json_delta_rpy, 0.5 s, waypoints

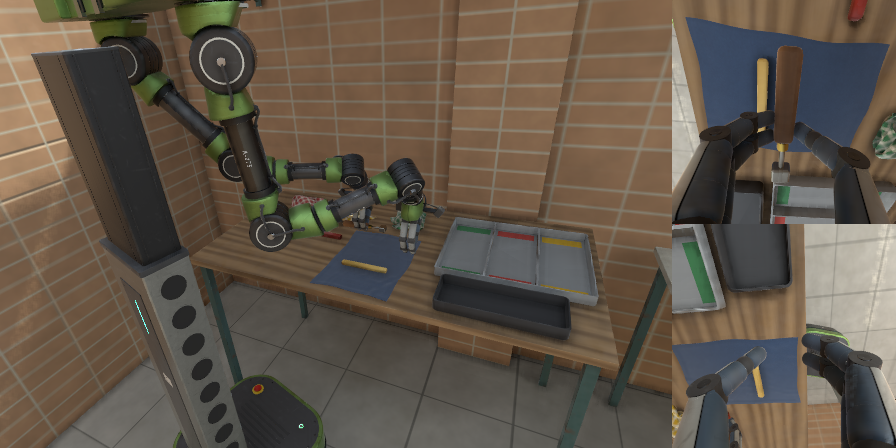R 427 -440 202, 0 0 -100, -96 -28 0, 39, tips 0 -29 146, 12 28 146, -12 27 146. L 518 -195 150, 0 0 -100, 96 27 0, 17, tips 0 17 145, 12 -17 146, -12 -16 146. Base. Camera -375 -928 771, 63 62 -47, 66 -74 -8

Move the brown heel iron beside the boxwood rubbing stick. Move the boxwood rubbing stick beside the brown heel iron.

{"right": {"position": {"x": 0.4, "y": -0.2, "z": -77.8}, "thumb": {"thumb_x": 0.0, "thumb_y": 0.1, "thumb_z": 0.0}, "index": {"index_x": 0.0, "index_y": 0.1, "index_z": -0.1}, "middle": {"middle_x": 0.0, "middle_y": 0.1, "middle_z": -0.1}}, "left": {"position": {"x": 0.3, "y": 0.0, "z": -77.5}, "grip": 0.02, "thumb": {"thumb_x": 0.0, "thumb_y": -12.6, "thumb_z": -4.5}, "index": {"index_x": 0.0, "index_y": 12.4, "index_z": -4.7}, "middle": {"middle_x": 0.0, "middle_y": 11.4, "middle_z": -3.9}}}
